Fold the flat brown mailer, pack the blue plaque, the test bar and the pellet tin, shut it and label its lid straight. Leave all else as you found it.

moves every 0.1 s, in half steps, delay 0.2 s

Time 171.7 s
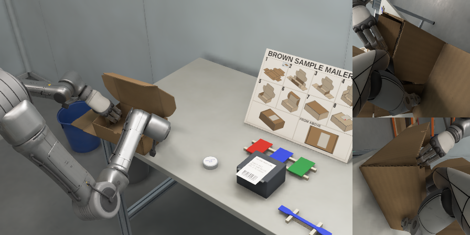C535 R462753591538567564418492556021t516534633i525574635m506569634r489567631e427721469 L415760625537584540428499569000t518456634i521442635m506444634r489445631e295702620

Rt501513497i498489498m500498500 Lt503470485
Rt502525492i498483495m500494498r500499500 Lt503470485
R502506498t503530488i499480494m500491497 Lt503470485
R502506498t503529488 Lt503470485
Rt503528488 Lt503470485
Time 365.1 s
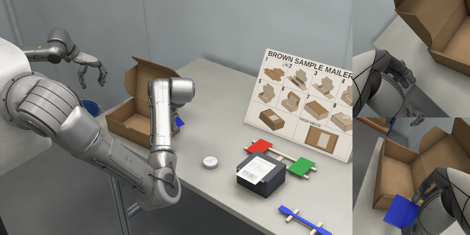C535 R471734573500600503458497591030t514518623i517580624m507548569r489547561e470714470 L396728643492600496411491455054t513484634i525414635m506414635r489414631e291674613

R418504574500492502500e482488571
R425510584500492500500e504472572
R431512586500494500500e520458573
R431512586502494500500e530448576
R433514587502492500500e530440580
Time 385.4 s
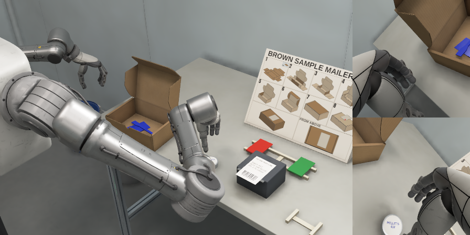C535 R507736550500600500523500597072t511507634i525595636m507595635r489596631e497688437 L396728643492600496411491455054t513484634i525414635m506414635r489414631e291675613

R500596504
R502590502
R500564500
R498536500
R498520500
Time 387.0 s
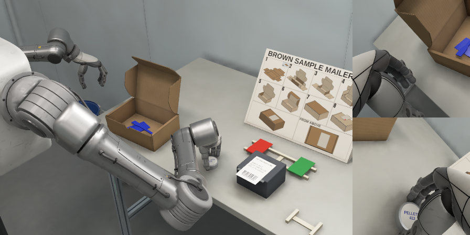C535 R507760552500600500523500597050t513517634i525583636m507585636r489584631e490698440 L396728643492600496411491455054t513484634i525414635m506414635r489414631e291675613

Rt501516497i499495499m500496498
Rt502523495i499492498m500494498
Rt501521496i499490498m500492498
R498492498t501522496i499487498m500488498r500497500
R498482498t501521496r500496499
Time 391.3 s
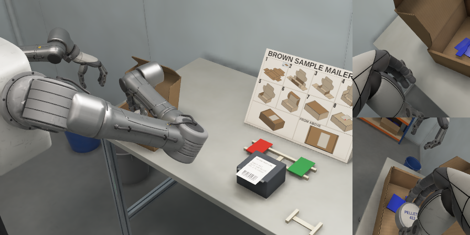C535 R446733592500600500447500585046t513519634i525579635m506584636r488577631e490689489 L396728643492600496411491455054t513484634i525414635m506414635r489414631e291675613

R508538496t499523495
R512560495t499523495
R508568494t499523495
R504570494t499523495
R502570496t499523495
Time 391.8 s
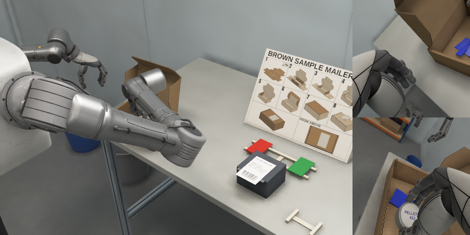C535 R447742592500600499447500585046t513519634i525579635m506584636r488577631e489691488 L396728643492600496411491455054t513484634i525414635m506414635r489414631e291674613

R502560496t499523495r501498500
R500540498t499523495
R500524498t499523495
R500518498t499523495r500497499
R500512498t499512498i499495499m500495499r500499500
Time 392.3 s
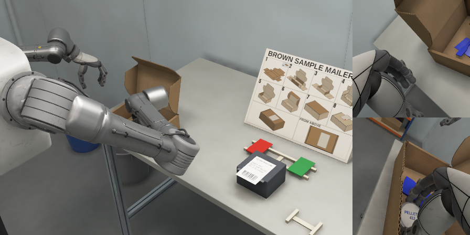C535 R448757592499600500447500585046t513519634i525579635m506584636r489577631e484697487 L396728643492600496411491455054t513484634i525414635m506414635r489414631e291674613

R500504498t500501500i500500501m500499500r500501500
Rt500499500i500501500m500501500
Rm500501500r500501500
Ri500501500m500501500r500501500
Rt500499500i500501500m500501500r500502500
Rt499496500i500506500m500505500r500505500
Rt499492500i500509500m500507500r500512500
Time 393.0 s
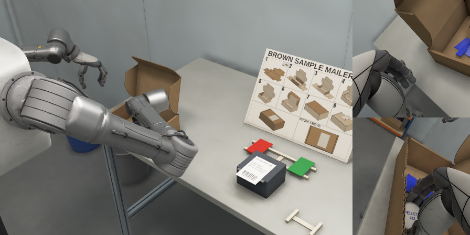C535 R448759592500600500447500585050t513517634i525581636m506586636r489579631e483698487 L396728643492600496411491455054t513484634i525414635m506414635r489414631e291675613

Ri500509500m500507500r500512500
Rt499496500m500503500
Rt500499500
hold
R500488496t500501500
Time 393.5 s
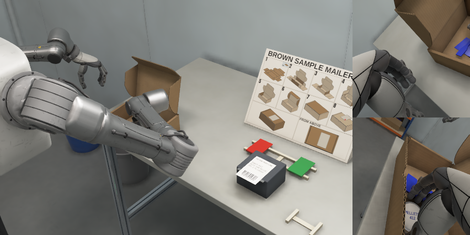C535 R448759592500600500447500585067t512509634i525592636m506593636r489592631e483698487 L396728643492600496411491455054t513484634i525414635m506414635r489414631e291675613

R500466496
R502436496
R502408496
R495394488e536456506
R481396473
R478422469
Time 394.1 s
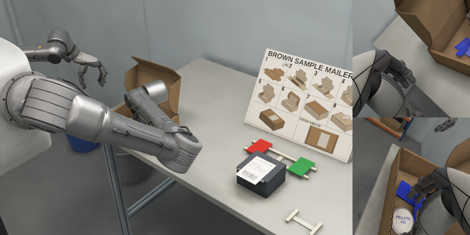C535 R448745592500600500447500585066t512510634i525592636m506593636r489592631e489692487 L396728643492600496411491455054t513484634i525414635m506414635r489414631e291674613

R487460479
hold
hold
hold
R504456506498506500500m500499500
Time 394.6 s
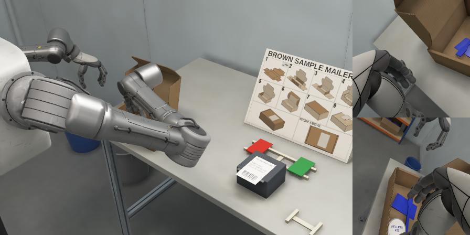C535 R445732587500600500447500585066t512510634i525592636m506593636r489592631e492689486 L396728643492600496411491455054t513484634i525414635m506414635r489414631e291674613

R509412515498512500500
R511390519498516500500t500505500i499498500m500498499
R511392519498516500500t500501500i500499500r500499500
R511392521498516500500t500504500i500498500m500498500
R511390523498516500500t500499500i500501500m501500500
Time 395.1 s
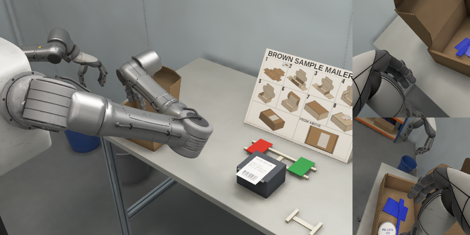C535 R447718590500600499454501589064t512511634i525591636m506592636r489592631e494683490 L396728643492600496411491455054t513484634i525414635m506414635r489414631e291674613

R515394525496520500500i500500499r500499500
R518400531496524500500t500499500i500499500m500499500r500498500
R522424539496530500500
R526448545496534500500t500501500i500498500
R527472550494536500500t500503500i500498500r500499500
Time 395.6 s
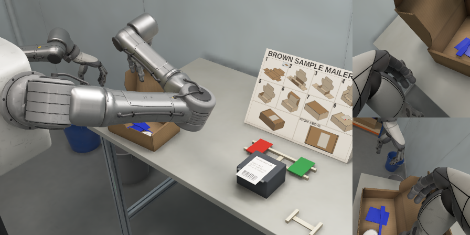C535 R450691597499600496470503595062t512512634i525590635m507590635r489591631e497668501 L396728643492600496411491455054t513484634i525414635m506414635r489414631e291674613

R525486549494538500500t500508500i500496500m500498500r500498500
R525496549496538500500t500501500i500499500
R527498550496538498500t500503500i500497500m500498500r500498500
R527498550496538498500t500498500i500499500
R525500549496538500500t500500499m500498500r500498500
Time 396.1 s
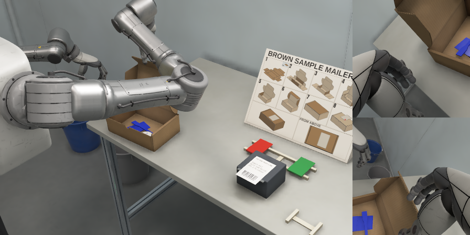C535 R457684610496600491501509600054t513517634i525586635m506588635r489588632e492661512 L396728643492600496411491455054t513484634i525414635m506414635r489414631e291674613

R525506551496538500500t500499500
R527512550496538498500t500501500i500499500r500498500
R527522548496538498500t500503500i500498500
R529534548496538498500t500508500i500496500m500498500r500498500
R529546550496538498500t500501500i500499500m500499500
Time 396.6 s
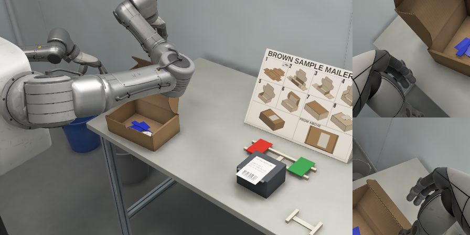C535 R464685624492599488534514593053t513516634i525585635m506586635r489586632e484656524 L396728643492600496411491455054t513484634i525414635m506414635r489414631e291674613

R528550546496536498500m500498500
R519534527498524498500
hold
R502502496
hold
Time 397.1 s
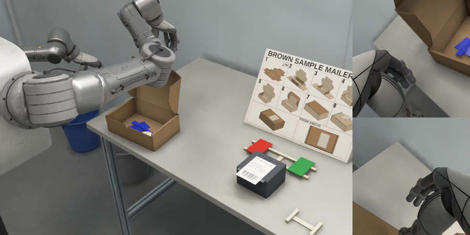C535 R470695636488598485561519577049t513518634i525583635m506584635r489584632e471654535 L396728643492600496411491455054t513484634i525414635m506414635r489414631e291674613

R498502494
R491510485
R483520473
R482520465e517524481
R482512467
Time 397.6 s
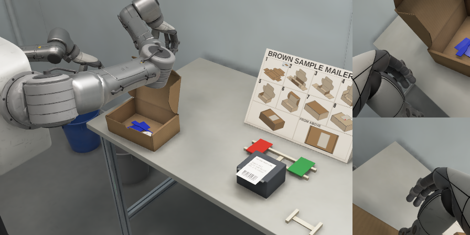C535 R470696635489598486561518577049t513518634i525583635m506583635r489584632e471656534 L396728643492600496411491455054t513484634i525414635m506414635r489414631e291674613

R480506467
R478502469
R478504469
R478506469
R480510469
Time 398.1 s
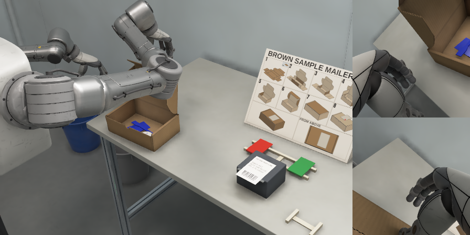C535 R464699627489599487561517577049t513518634i525583635m506583635r489584632e476663528 L396728643492600496411491455054t513484634i525414635m506414635r489414631e291674613

R480512471
R482514471500500500500
R481516473t500501500i500498500m500498500r500498500
R485522475502500498500t500504500m500499500
R487526477506500494500t501509499i500495499m500498499r500495500
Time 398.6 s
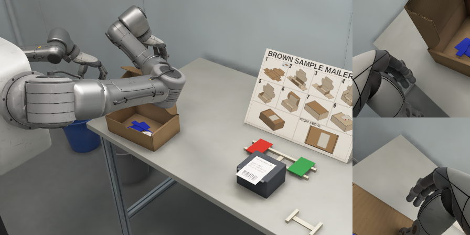C535 R459703620489599487561517577049t513518634i525583635m506583635r489584632e478668524 L396728643492600496411491455054t513484634i525414635m506414635r489414631e291675613

R493530482508500492500t501519496i499490498m500495498
R497530488510500493500t502528493i499484497m500491498r500497500
R498520494t502524494m500492499
Rt500510498i500493499m500495500r500494500
R502506498500500498500t498498501i500499501m500499501r500493500
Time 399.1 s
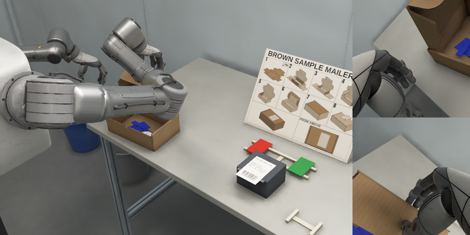C535 R457708617494600492562510578025t516534631i524573634m506577634r489579632e479674520 L396728643492600496411491455054t513484634i525414635m506414635r489414631e291675613

Rt498492502i500502501m500502501
Rt498492502i500503501
Rt498492502i500504501m500502501
Rt498488502i500506501m500504501r500506500
R502502496t498489502m500503501
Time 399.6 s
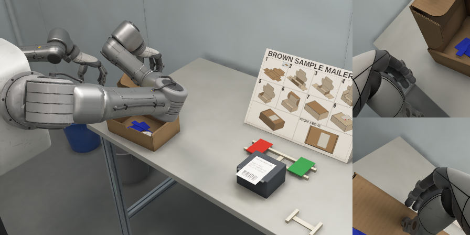C535 R456709617495600493562508578023t516534632i524572634m506574634r489572632e479675519 L396728643492600496411491455054t513484634i525414635m506414635r489414631e291675613

Rt498490501
hold
hold
Rt500500501
Rt500502501
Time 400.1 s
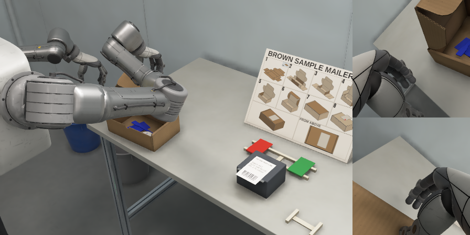C535 R456709617495600493562509578042t513519634i524577635m506577635r489578632e479675519 L396728643492600496411491455054t513484634i525414635m506414635r489414631e291675613

R500502494498500502500t500503501e502494502
R495504488492500506500t501504500
R491506483487500509500t501504500
R489504481485498511500
R489502479485498513500t500503500
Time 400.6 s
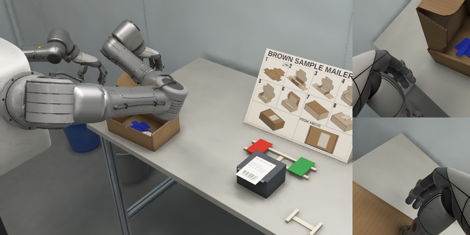C535 R455710615492599489562513578040t514522635i524578635m506577635r489578632e479674520 L396728643492600496411491455054t513484634i525414635m506414635r489414631e291675613

R487502479485500513500t500502499
R487502479485500511500e498490508
R485502481485500511500e503476510
R487500481485500511500t500499500e507472510
R485502481483500513500t500498500e499482510
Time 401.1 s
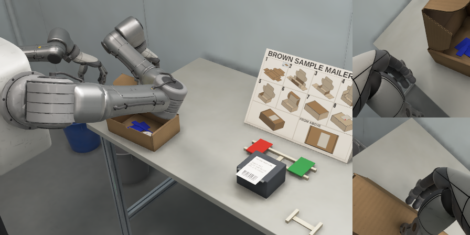C535 R452711611481595476559530575035t515526634i524578635m506577635r489578632e478673521 L396728643492600496411491455054t513484634i525414635m506414635r489414631e291675613

R489502483487500511500
R493498490494500506500
hold
hold
R500500496
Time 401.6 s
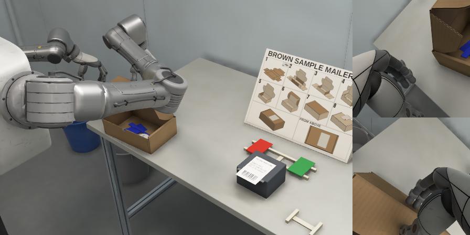C535 R449711607474591467556542571039t514523634i524578635m506578636r489578632e479669522 L396728643492600496411491455054t513484634i525414635m506414635r489414631e291674613

Rt500501500
hold
R500500496504500496500
R496504492513500491500t500502500
R495508488519500485500
R495508488523500483500
R495506490523500483500
R495508490523500483500
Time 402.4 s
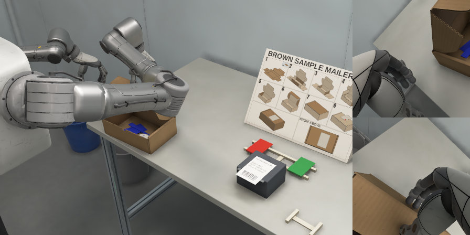C535 R448712607481595475559531575038t514524634i524578635m506578635r489578632e481673518 L396728643492600496411491455054t513484634i525414635m506414635r489414631e291674613

R495510488523500481500t500501501
R495510490523500481500
R495510490523500483500
R495512490523500483500
R493514486521500483500e503518482
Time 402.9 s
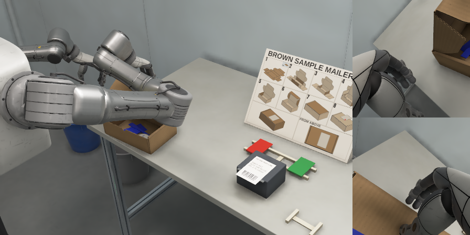C535 R447714606496600495562506578038t514523635i524578635m506578635r489578632e482678513 L396728643492600496411491455054t513484634i525414635m506414635r489414631e291674613

R489518481521500483500t500502499e501518482
R485520479521500485500
R485522477519500487500
R487518479515500489500
hold
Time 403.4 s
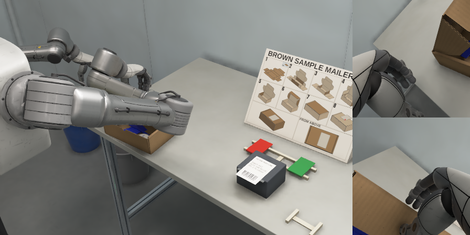C535 R445716603509599512561485578037t514525634i524578635m506578635r489578632e482682509 L396728643492600496411491455054t513484634i525414635m506414635r489414631e292674613

R498506496
hold
Rt500499500
hold
hold
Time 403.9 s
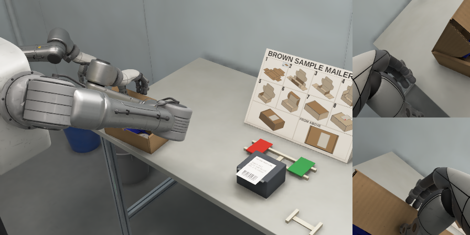C535 R444719601514597518560477577036t514525634i524578635m506578635r489578632e482685507 L396728643492600496411491455054t513484634i525414635m506414635r489414631e292674613

Rt500499501
hold
R498506496502500498500
R493518490508500494500
R489528483513500491500
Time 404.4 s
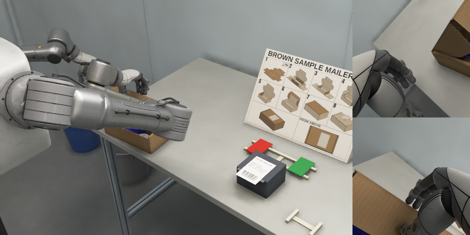C535 R444719601514597518560478577038t514524634i524578635m506578635r489578632e482685507 L396728643492600496411491455054t513484634i525414635m506414635r489414631e292674613

R489532481517500487500
R489532479521500485500t500501500i501499500
R487534479523500483500e491524483
R487536479521500483500t500502500
R489536483521500483500t500503499
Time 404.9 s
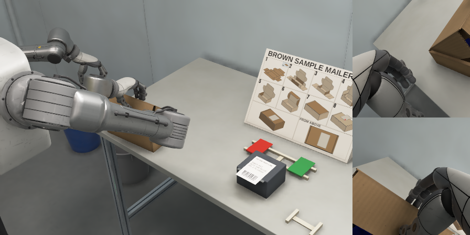C535 R442724598522593528558464573039t514522635i525578636m506578636r489578632e480690504 L396728643492600496411491455054t513484634i525414635m506414635r489414631e292674613

R491530487517500487500
Rm500499499
Ri499498499m500498499
Rt501504499
R500500496
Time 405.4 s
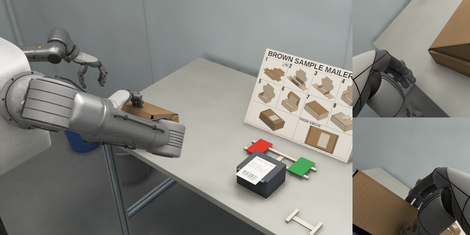C535 R439731596533585541553447567040t514522634i525578636m506579636r489578632e477695501 L396728643492600496411491455054t513484634i525414635m506414635r489414631e292674613

R500502496504498498500
R498504496508498494500t501504500
R498508498513498491500m501497499
R498508498515498489500i500497500
R498508498517500487500t501504500m500497500e494504504
R498508498517500487500
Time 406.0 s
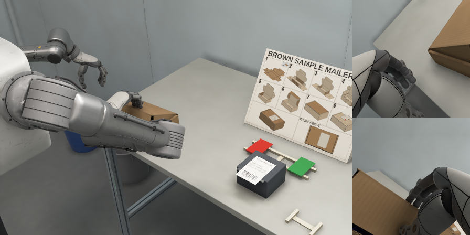C535 R439732596535582546550442565039t514523634i525578635m507578635r489578632e476696500 L396728643492600496411491455054t513484634i525414635m506414635r489414631e292674613

R498508498517500489500
R500508496515500489500i500498500
R500506496513500491500
hold
hold
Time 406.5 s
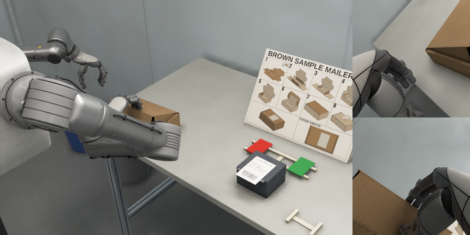C535 R439734596543570556543429556036t514524634i525577635m507577636r489578632e474698500 L396728643492600496411491455054t513484634i525414635m506414635r489414631e292674613

hold
R500508496506500496500
R496516492510500493500t500501500i500499500m500499499r500501500
R494516492502500500500t500499500i500501500m500501499r500503500
R494508494489500509500t500501500m500500499r500501500
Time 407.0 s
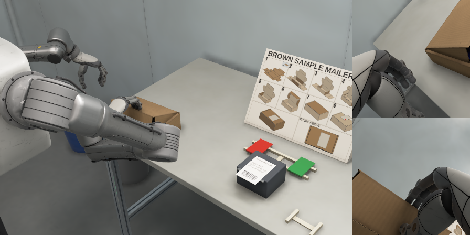C535 R439735596546566560540425552036t514525634i525577636m507577636r489578632e472700500 L396728643492600496411491455054t513484634i525414635m506414635r489414631e292675613

R492504494481500513500t499496500i500503500m499503500r500503500e508494500
R492504494479500515500t500498500i500500499m499500500r500500499e508492502
R492506494475500519500t499495500i500503500m500503500r500503500
R492506492471500522500t500498500i500500499m500501500r500501500
R493506488469500524500t499495500i500504500m500504500r500504500
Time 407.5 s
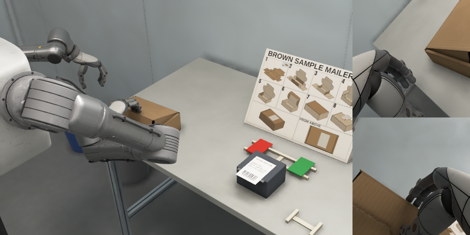C535 R437738594541574553545433559042t514523634i525581636m506581635r489581631e473700500 L396728643492600496411491455054t513484634i525414635m506414635r489414631e292675613

R493506486469500524500t500498500i500501500m500501500r500501500e510492501
R493508488471500522500t499495500i500504500m500503500r500504500
R494508492473500521500t499493500i500507500m501506500r500507500
R496512494479500517500t499491500i500509500m501509499r500510500
R498516496483500513500t498490500i500509500m501512499r500510500
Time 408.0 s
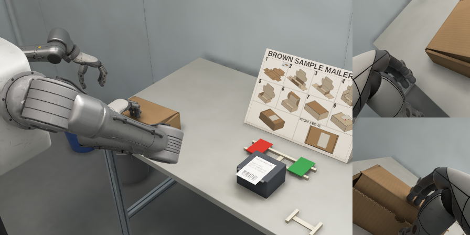C535 R435741591524592531556461573052t513518634i525585635m506587635r489584631e475698499 L396728643492600496411491455054t513484634i525414635m506414635r489414631e291675613

R500522498i500505500m500510499
R500524498
R500516496m500499500
Rm500496501e504494504
Rm500495501
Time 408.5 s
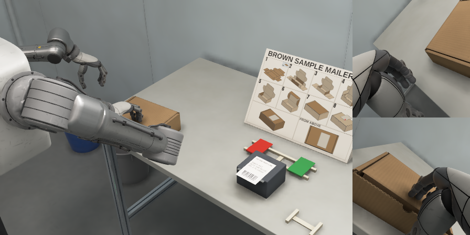C535 R434746590515597519559476577077t511506634i525596635m507601634r489596631e474699498 L396728643492600496411491455054t513484634i525414635m506414635r489414631e292675613

hold
R502502498498500502500m500496501
Rm499495501
hold
R500504498500500500500t500499500i500498500m499497501r500498500
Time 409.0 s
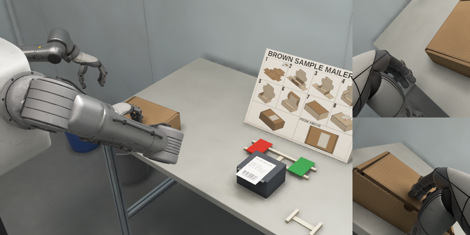C535 R434746590515597520559475577077t511505634i525597635m507599635r489597631e475699499 L396728643492600496411491455054t513484634i525414635m506414635r489414631e292675613

R502504500504500496500t500503499i500496500m500494500r500496500
R504506502511500491500t501504499i500495500r500495500
R506506502515502489500t501503500i500495500r500495500
R504506502517502489500t501505500i500495500m500494500r500495500
R506504502517500489500t501505500i500495500r500495500
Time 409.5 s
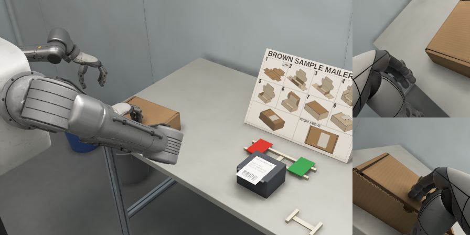C535 R434746591519595523558470576070t512508634i525593635m507596635r489593631e474699498 L396728643492600496411491455054t513484634i525414635m506414635r489414631e292675613

R506504502517500487500t501506500i500495500m500494500r500495500
R506504504517500487500t501507500i500495500m500493500r500495500
R504502504517500487500i500494500m500491500r500495500
R504500504517500489500t501507500i500495500m500489500r500495500e496500506
R504500504515500491500t501508500i500495500m500495500r500494500
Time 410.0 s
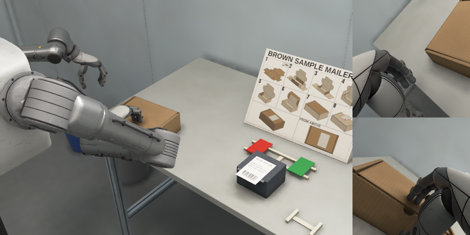C535 R436747593529588537554453570054t513515634i525585635m507587635r489585631e472702497 L396728643492600496411491455054t513484634i525414635m506414635r489414631e292675613

R504498504508500494500t502510500i500495500m500501500r500495500
R504496504t500503500i500495500m500503500r500495500
Rt500502500i500495500r500495500
Rt500502500i500498500m500499500r500501500
R498498494t500506499i499498499m500497500r500499500
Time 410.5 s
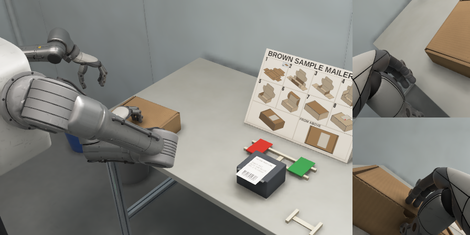C535 R437747595535582545550443565037t514526634i525577635m507582635r489577631e471702498 L396728643492600496411491455054t513484634i525414635m506414635r489414631e292675613

R497496490t500505499m500498500
R493486488t499500500i500500501m500501500
R493472484t499496501i501502501m500503500
R497456474498500502500t499492500i501507500m500505500r500507500
R506448464496500502500t499494500m500503500r500508500e529484488
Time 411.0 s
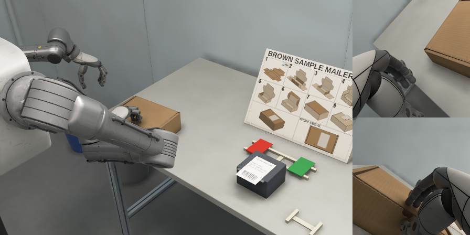C535 R437746594535582545550443565032t515529633i524574635m506581635r489574631e472702498 L396728643492600496411491455054t513484634i525414635m506414635r489414631e292675613

R510444460496500504500t499496500m500501500e535480486
R510446464496500504500m500498500e531482488
R507464476
R503484490498500500500m500497500
hold
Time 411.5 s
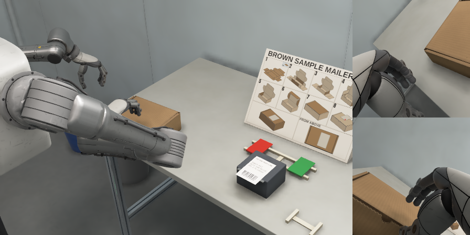C535 R437734586532585543552447567046t514521634i525581635m507584635r489582631e478699494 L396728643492600496411491455054t513484634i525414635m506414635r489414631e292675613

hold
R535494474500502500500t500501500i500499500m500499500r500499500 L529498488500514498500t500498500i500502500m500502500r500502500
R573490450498502502500t500504499i499499500r500498500e557476441 L559496477500526496500t501495500i500505500m500505500r500505500
R592490437498502502500t501509499i499496500m500498500e570464426 L580492472502532496500t501491500i500508500m500508500r500508500
R591490439498502502500t500502500i500498500m500497500r500498500e564460425 L580492472502534496500t502490500i500506500r500506500
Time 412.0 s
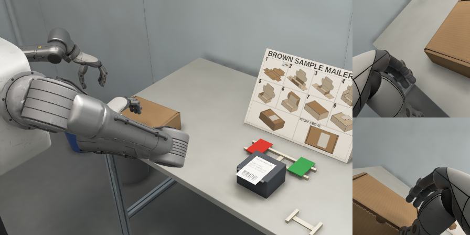C535 R440731584533585541552447567044t514521634i525581635m507581635r489582631e481698492 L398728642493600496409492458053t513484634i525415635m506415635r489414631e293675613

R589488441498502502500t500501500i500499500m500499500r500498500e560458421 L576494472502534494500t502489500i500507500m500507500r500506500
R589486439498504502500t500505500i500497500m500498500r500497500e561452415 L572496474500534494500t502491500i500506500m500506500r500506500
R590484437498504502500t500499500i500498500m500498500r500498500e555446413 L570496474500532494500t502490500i500508500m500508500r500508500
R592484437t500502500r500498500e549442413 L569494476500532494500t501497500r500505500
R590484437498502502500t500498500e541440412 L569496476500532494500t500497500i500506500m500505500r500505500
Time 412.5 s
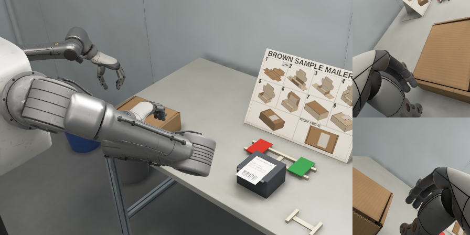C535 R465729567531587539554450567033t515528634i525577635m506578635r489578631e500685467 L420727636496600499401496490025t515468634i525427636m506427635r489426631e312677619

R588486437498504502500t500501500r500499500e535438412 L567496478500532494500t501497500i500506500m500505500r500505500
R586490435498504502500t500505500i500497500m500499500e529434411 L543496484500520496500i500506500m500505500r500505500
R584492430498502502500t500498500i500501500m500501500e521434411 L516496493t501496500i500506500m500506500r500505500
R580492428498502502500t500503500i500498500m500498500e515432411 Lt501496500i500506500m500506500r500505500
R576492426498502502500t500497500i500500501e505436414 Lt501496500i500506500m500506500r500505500
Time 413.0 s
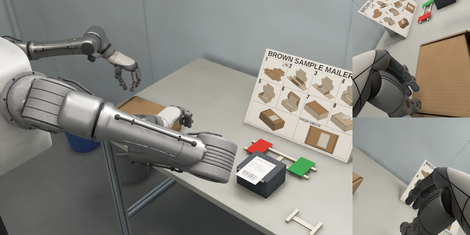C535 R486726552531588537557452567031t515528634i525575635m506577635r489576631e508672448 L434727631499600500401499513011t516463634i525436636m506435636r489434631e323677621

R576498426498502502500e500434420 Lt501496500i500506499m500506499r500506500
R576502424498504502500 Lt501496500r500506500
R576502422498504502500i500500499 Lt501496500i500502500m500503500
R572500420498502502500 Lt500494498i499504499m500502500
R572496422498502502500e485438439 Lt502483493i497511496m500505498
